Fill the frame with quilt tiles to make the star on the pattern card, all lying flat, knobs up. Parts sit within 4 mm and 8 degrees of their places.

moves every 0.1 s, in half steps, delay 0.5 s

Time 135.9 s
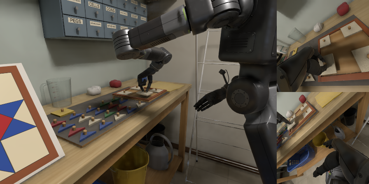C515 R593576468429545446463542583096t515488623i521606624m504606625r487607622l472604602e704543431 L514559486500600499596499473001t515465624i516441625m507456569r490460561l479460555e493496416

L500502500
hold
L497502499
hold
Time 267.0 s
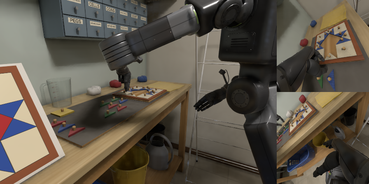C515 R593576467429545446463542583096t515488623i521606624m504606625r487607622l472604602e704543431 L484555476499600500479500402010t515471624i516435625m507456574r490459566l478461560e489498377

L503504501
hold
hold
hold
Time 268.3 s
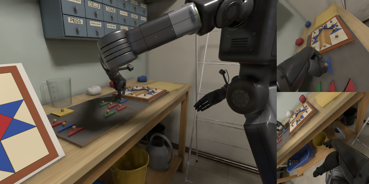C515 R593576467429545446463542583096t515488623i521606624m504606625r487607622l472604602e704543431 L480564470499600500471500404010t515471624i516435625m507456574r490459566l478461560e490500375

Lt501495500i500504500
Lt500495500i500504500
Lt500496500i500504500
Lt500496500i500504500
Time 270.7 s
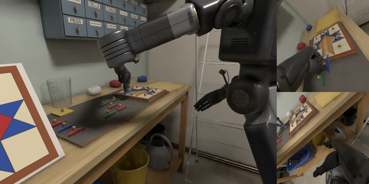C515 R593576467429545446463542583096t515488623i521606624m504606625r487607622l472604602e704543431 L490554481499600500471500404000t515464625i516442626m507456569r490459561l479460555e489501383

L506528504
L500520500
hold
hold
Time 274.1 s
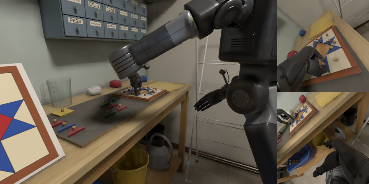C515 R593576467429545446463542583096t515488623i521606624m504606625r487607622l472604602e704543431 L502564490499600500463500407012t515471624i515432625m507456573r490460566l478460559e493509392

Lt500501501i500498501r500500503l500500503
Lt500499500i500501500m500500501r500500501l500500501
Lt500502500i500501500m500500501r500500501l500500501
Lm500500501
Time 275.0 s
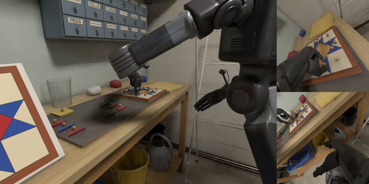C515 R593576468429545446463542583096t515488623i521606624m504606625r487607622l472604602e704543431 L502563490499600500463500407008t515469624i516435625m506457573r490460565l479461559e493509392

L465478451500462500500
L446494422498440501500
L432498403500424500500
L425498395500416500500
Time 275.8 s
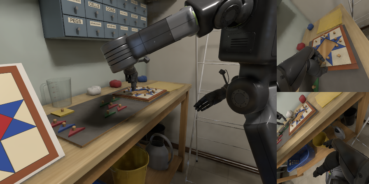C515 R593576468429544446463542583096t515488623i521606624m504606625r487607622l472604602e704543431 L494555479499600499495499400011t515471624i516435625m506456574r490460566l478461560e489498375

L421502395500410500500
L419504391500410500500
L423504390498410501500
L422504388497408499500
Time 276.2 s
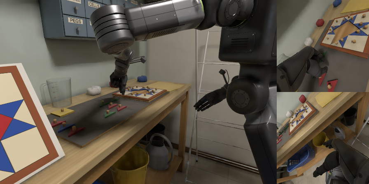C515 R593576467429545446463542583096t515488623i521606624m504606625r487607622l472604602e704543431 L478554457500600499552499415011t515471624i516435625m506456574r490460566l478461560e488479360

L421504390497410499500
L419504391500410500500
L419504391498410501500
L425504395497414499500
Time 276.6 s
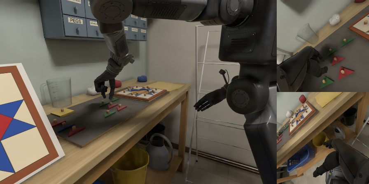C515 R593576467429545446463542583096t515488623i521606624m504606625r487607622l472604602e704543431 L463554435500600500592500461011t515471624i516435625m506456574r490460566l478461560e488463358

L435504409499424498500
L451512431500442500500
L472522459498466501500
L489528483497484499500
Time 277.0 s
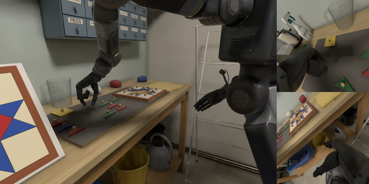C515 R593576467429545446463542583096t515488623i521606624m504606625r487607622l472604602e704543431 L446554413500600500597500523011t515471624i516435625m506456574r490460566l478461560e489459357

L498522494
L502514499
hold
hold
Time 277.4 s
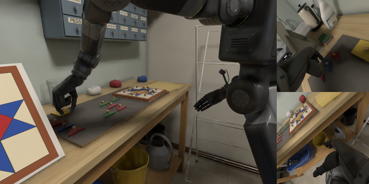C515 R593576467429545446463542583096t515488623i521606624m504606625r487607622l472604602e704543431 L434556396500600501576499565011t515471624i516435625m506456574r490460566l478461560e489464357

hold
hold
hold
L501500504
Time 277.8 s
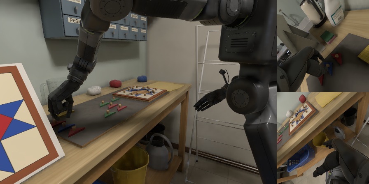C515 R593576467429545446463542583096t515488623i521606624m504606625r487607622l472604602e704543431 L433560394501600500573499568011t515471624i516435625m506456574r490460566l478461560e488467358

hold
L501500504
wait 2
L502512499
L502522499
L502528499
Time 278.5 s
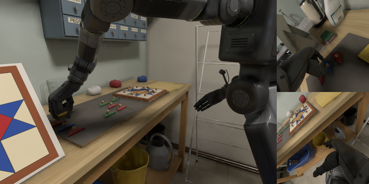C515 R593576467429545446463542583096t515488623i521606624m504606625r487607622l472604602e704543431 L433560395501600500573499568011t515471624i516435625m506456574r490460566l478461560e488467358

L501524502
L503520501
L501510502
hold
L501502502
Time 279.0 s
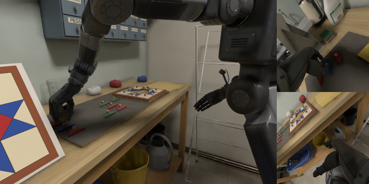C515 R593576467429545446463542583096t515488623i521606624m504606625r487607622l472604602e704543431 L433563394501600500573499568011t515471624i516435625m506456574r490460566l478461560e488470358

hold
Lt500495500i500504500
hold
Li500504500
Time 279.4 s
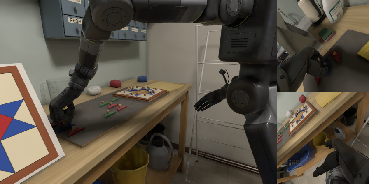C515 R593576467429545446463542583096t515488623i521606624m504606625r487607622l472604602e704543431 L433566394501600500573499568011t515471624i516435625m506456574r490460566l478461560e488472358

Lt500496500i500504500
Li500504500
Lt500496500i501505500
Lt500498499i500503499l500500499
Lt500497498i500504498m500500498r500500498l501500498
Lt501494498i501505498m500500497r500500497l501500497
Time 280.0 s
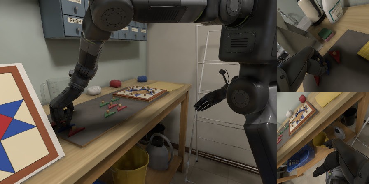C515 R593576467429545446463542583096t515488623i521606624m504606625r487607622l472604602e704543431 L433566394501600500573499568004t515467624i516439625m506456574r490460566l478461560e488473358

Lm500500497r500500497
Lm500500497r500500497l500499498
L503498501
L503486501
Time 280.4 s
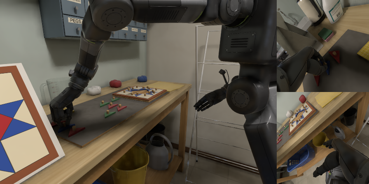C515 R593576467429545446463542583096t515488623i521606624m504606625r487607622l472604602e704543431 L433566394501600500573500568002t515466624i516442626m506456574r490460566l478461559e488473358

L501472504
L504450505500504500500t500495499m500500499r500499499l500500499
L509436512500512500500
L522450537500534500500
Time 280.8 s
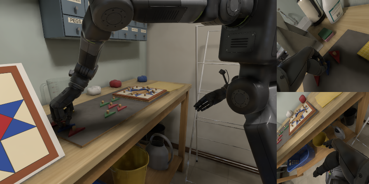C515 R593576467429545446463542583096t515488623i521606624m504606625r487607622l472604602e704543431 L433566394501600500573499568001t515465624i516442625m506456570r490460562l479460556e488472358

L537478565500556500500
L554498595500580500500
L565506613500594500500
L571506619500600500500
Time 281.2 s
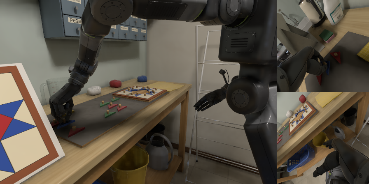C515 R593576467429545446463542583096t515488623i521606624m504606625r487607622l472604602e704543431 L434558395501600500574500567001t515465624i516442625m507456569r490459561l479460555e489463357

L572502621502602499500
L571500623502604499500
L569500624502602499500
L563502613502594499500
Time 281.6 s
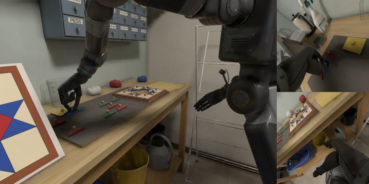C515 R593576467429545446463542583096t515488623i521606624m504606625r487607622l472604602e704543431 L442554409501600499596500528001t515465624i516442625m507456569r490459561l478460555e489459357

L560502604502588499500
L554502595502584499500
L552502594502582499500e499584526
L550500590502578499500
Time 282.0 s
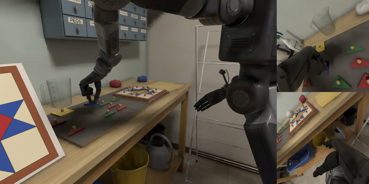C515 R593576467429545446463542583096t515488623i521606624m504606625r487607622l472604602e704543431 L456554433500600499591499458001t515465624i516442625m507456569r490459561l478460555e488464358

L555500597500582500500
L563504601500588500500t502495499i500505499
L567504607503594501500
L569504611503598501500
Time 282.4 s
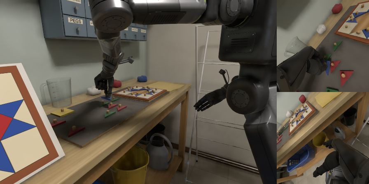C515 R593576467429545446463542583096t515488623i521606624m504606625r487607622l472604602e704543431 L468554454500600499550499413001t515465624i516442625m507456569r490459561l478460555e488481361

L566502610500594500500
L559500602500586500500
L543508576503564501500
L525522544503540501500
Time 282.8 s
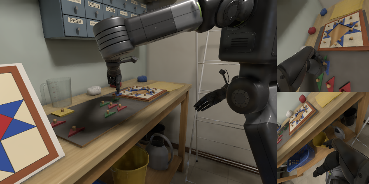C515 R593576467429545446463542583096t515488623i521606624m504606625r487607622l472604602e704542431 L479554473500600499493499400001t515465624i516441626m507456569r490459561l478460555e489499378

L508530516501518502500
L501526504
L500518500
hold
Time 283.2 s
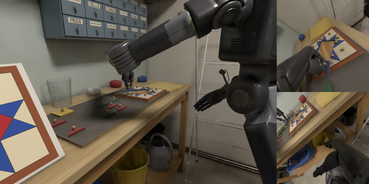C515 R593576468429545446463542583096t515488623i521606624m504606625r487607622l472604602e704542431 L491555495500600500435500424001t516464624i516441626m507456569r490459561l478460555e495507408

hold
Lt500496499
hold
hold
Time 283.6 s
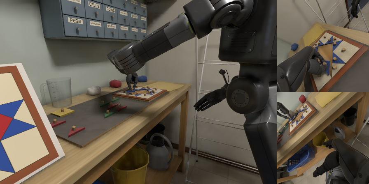C515 R593576468429545446463542583096t515488623i521606624m504606625r487607622l472604602e704542431 L493559498499600500426500432001t516464624i516441626m507456569r490459561l478460555e497508412

hold
L499502498
hold
hold
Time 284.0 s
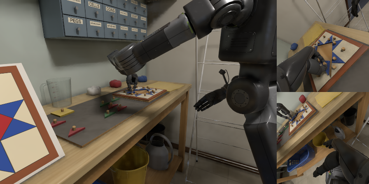C515 R593576468429545446463542583096t515488623i521606624m504606625r487607622l472604602e704542431 L493560498499600500427500432001t516464624i516441626m507456569r490459561l478460555e497508412

hold
L500502500500496500500
L501504497500490500500
L501510497
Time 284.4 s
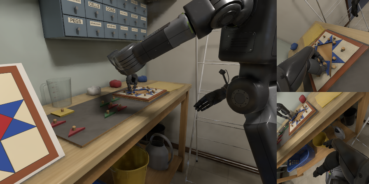C515 R593576468429545446463542583096t515488623i521606624m504606625r487607622l472604602e704542431 L493560498499600500427500432001t516465624i516442626m507456569r490459561l478460555e497508412

L499514498t499495499
L500514500
L499510498
L497506497
L492504495
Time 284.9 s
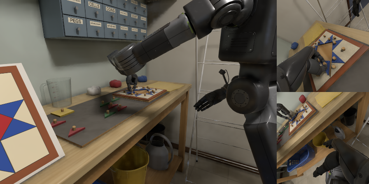C515 R593576468429545446463542583096t515488623i521606624m504606625r487607622l472604602e704542431 L493560498499600500429500429001t516465624i516442626m507456569r490459561l478460555e497509410

L492504496
L495504498t501497499i501504499
L499504498t500499500i500501500
Lt500501500i500499500
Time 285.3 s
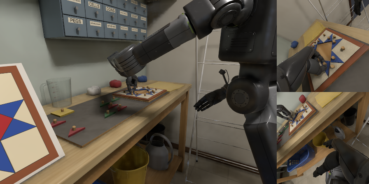C515 R593576468429545446463542583096t515488623i521606624m504606625r487607622l472604602e704542431 L493563498499600500430500429001t515464625i516442626m507456569r490459561l478460555e497509410

Lt500501500i500499500
Lt500502500i500498500
Lt500503500i500498500
Lt500506500i499494500m500500501r500500501l500500501
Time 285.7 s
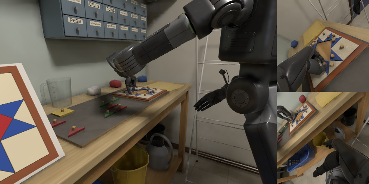C515 R593576468429545446463542583096t515488623i521606624m504606625r487607622l472604602e704542431 L491563497499600500430500429001t515465625i516441626m507456569r490459561l478460555e497509410

Lm500500502r500500502l500500502
Li499497500m500500502r500501503l501501503
Lt500501500m500500502r500501503
Lm500500502l500500502
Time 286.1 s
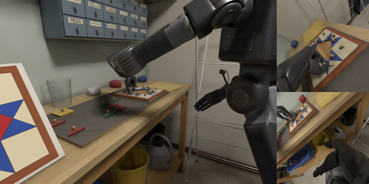C515 R593576468429545446463542583096t515488623i521606624m504606625r487607622l472604602e704542431 L492563497499600500430500429004t515467625i516439626m507456569r490459561l478460555e497510410

Lm500500502r500500502
Lm500500502l500500501
hold
Lm499500502
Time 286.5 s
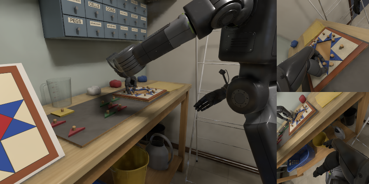C515 R593576468429545446463542583096t515488623i521606624m504606625r487607622l472604602e704542431 L491563497499600500430500429011t515472625i515435626m507456571r491460564l479461558e497510410

hold
L501500502m500500501
L501498502
L500496500
hold
L500500500
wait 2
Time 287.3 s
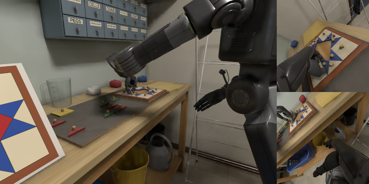C515 R593576468429545446463542583096t515488623i521606624m504606625r487607622l472604602e704542431 L491563497499600500430500429011t515472625i515435626m506456574r491460566l479461559e497509410

L501492502
L500480500
L499468496
L494464485500498500500
L481474460500494500500
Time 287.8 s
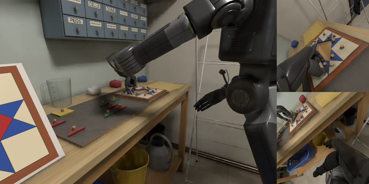C515 R593576468429545446463542583096t515488623i521606624m504606625r487607622l472604602e704542431 L491563497499600500430500429011t515472625i515435626m507456574r491460566l479461559e497509410

L464488430500490500500
L451500401499486498500
L442502383499484498500e474468382
L439500375500484500500
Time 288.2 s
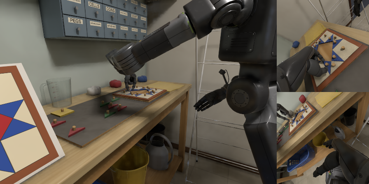C515 R593576468429545446463542583096t515488623i521606624m504606625r487607622l472604602e704542431 L491557496499600500430500429011t515472625i515435626m507456574r491460566l479461559e495507408

L440498377500484500500
L447502392500486500500
L454508408500488500500
L470516441497492499500
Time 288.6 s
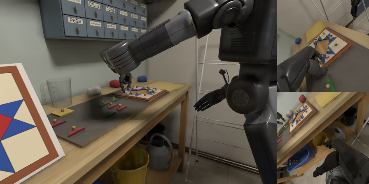C515 R593576468429544446463542583096t515488623i521606624m504606625r487607622l472604602e704543431 L482555478499600500437500422011t515472625i515435626m507456574r491460566l479461559e490504390

L483524470497494499500
L495524491
L500520500500500500500
hold
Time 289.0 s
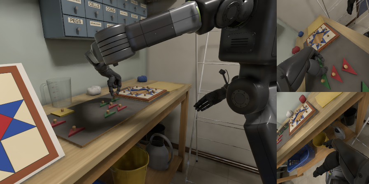C515 R593576467429545446463542583096t515488623i521606624m504606625r487607622l472604602e704543431 L471555455499600501445500416011t515472625i515435626m507456574r491460566l479461559e488493369

hold
hold
L501512502
L501522502
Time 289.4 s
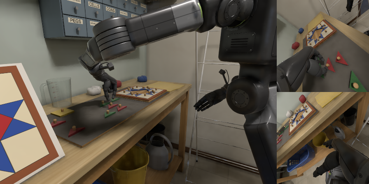C515 R593576467429545446463542583096t515488623i521606624m504606625r487607622l472604602e704543431 L468559451500600500447500415011t515472625i515435626m507456574r491460566l479461559e489493367

L501528502
L499524503
L499518503
L501510504
L503506503
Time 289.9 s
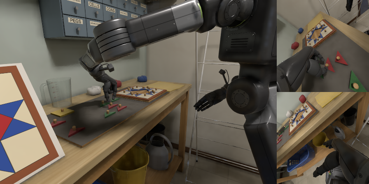C515 R593576467429545446463542583096t515488623i521606624m504606625r487607622l472604602e704543431 L468561451500600500447500415011t515472625i515435626m507456574r491460566l479461559e489495368

hold
hold
Lt500493500i501507500
hold
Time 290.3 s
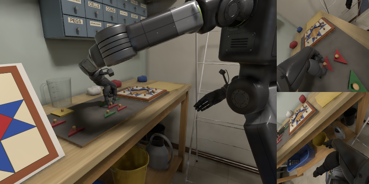C515 R593576467429545446463542583096t515488623i521606624m504606625r487607622l472604602e704543431 L468565451500600500447500415011t515472625i515435626m507456574r491460566l479461559e490497369

Lt500494499i501508499
Lt500494499i501508499
Lt500498499i500503499
Lt501495498i501505498m500500498r500500499l500500499
Lm500500497r500500497l500500498
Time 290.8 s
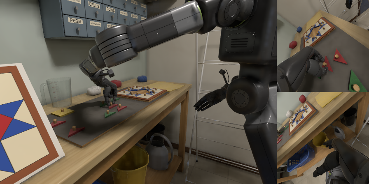C515 R593576467429545446463542583096t515488623i521606624m504606625r487607622l472604602e704543431 L468566451499600500447500415006t515469625i515438626m507456574r491460566l479461559e490497369

Lt501494499i501505499m500500497l501500497
Lt500495499m500500497r500500497
L500498500
L500486500m500500497r499499498l500499499
